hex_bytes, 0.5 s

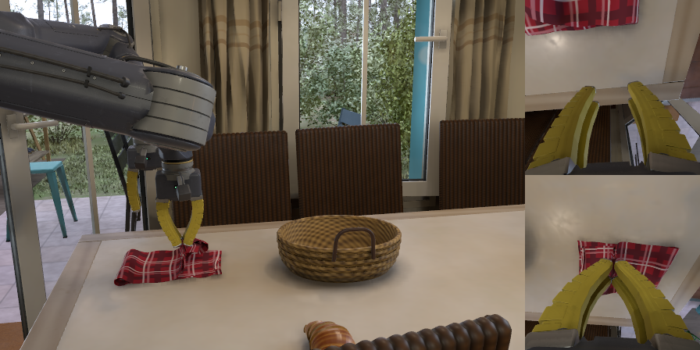R -177 382 1038, 1 100 0, -99 1 -15, 0. L -287 364 1249, 0 100 0, -99 0 -16, 51. Camera 1225, 0 22 97, 100 2 0

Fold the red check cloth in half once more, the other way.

815C32787800800800FFF8008008008008008008BF
